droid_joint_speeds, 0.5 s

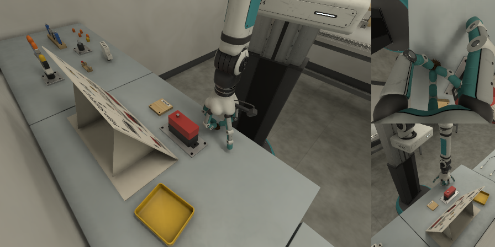R joints 2 53 125 3 2 49, 421 -11 847, 0 0 -100, 59 -81 0, 9, tips 0 -12 133, 93 -30 143, 8 10 132, -8 10 132, -94 -30 143. Torso joints 853. Base. Camera 862 157 1334, -57 -39 -73, -59 81 3

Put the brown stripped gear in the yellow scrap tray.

[-0.22, 0.02, -0.13, -0.05, 0.10, 0.34, 1.00, 0.000, 0.000, 0.000, 0.000, 0.000, 0.000, 0.000, 0.000, 0.000, 0.000, 0.000, 0.000, 0.000, 0.000, 0.000, 0.000, 0.000, 0.000, 0.000]
